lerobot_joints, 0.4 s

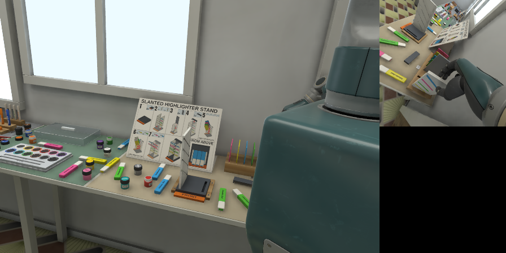R joints 21 84 0 40 106 -91 -78, 366 -701 227, 1 0 -100, 87 50 1, 27, tips 15 26 124, 24 68 125, 6 68 125, -10 40 66, -22 39 59. Torso joints 708. Base. Camera 0 347 542, 63 -70 -32, -72 -69 8
{"j1.pos": 21.2, "j2.pos": 83.7, "j3.pos": 0.3, "j4.pos": 39.9, "j5.pos": 106.4, "j6.pos": -91.0, "j7.pos": -77.5, "grip.pos": 28, "thumb_x.pos": 15.2, "thumb_y.pos": 25.9, "thumb_z.pos": 123.9, "index_x.pos": 23.9, "index_y.pos": 67.9, "index_z.pos": 125.5, "middle_x.pos": 6.4, "middle_y.pos": 68.2, "middle_z.pos": 125.1, "ring_x.pos": -10.2, "ring_y.pos": 40.2, "ring_z.pos": 66.2, "little_x.pos": -21.7, "little_y.pos": 38.7, "little_z.pos": 59.2, "t1.pos": 708.1, "forward.pos": 0.0, "left.pos": 0.0, "turn_left.pos": 0.0}

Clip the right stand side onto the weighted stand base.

{"j1.pos": 21.7, "j2.pos": 83.7, "j3.pos": 0.2, "j4.pos": 39.7, "j5.pos": 106.2, "j6.pos": -91.1, "j7.pos": -77.6, "grip.pos": 20, "thumb_x.pos": 15.2, "thumb_y.pos": 29.9, "thumb_z.pos": 123.9, "index_x.pos": 23.9, "index_y.pos": 62.7, "index_z.pos": 125.5, "middle_x.pos": 6.4, "middle_y.pos": 63.2, "middle_z.pos": 125.0, "ring_x.pos": -10.3, "ring_y.pos": 40.1, "ring_z.pos": 66.3, "little_x.pos": -21.0, "little_y.pos": 38.9, "little_z.pos": 59.3, "t1.pos": 708.1, "forward.pos": 0.0, "left.pos": 0.0, "turn_left.pos": 0.0}
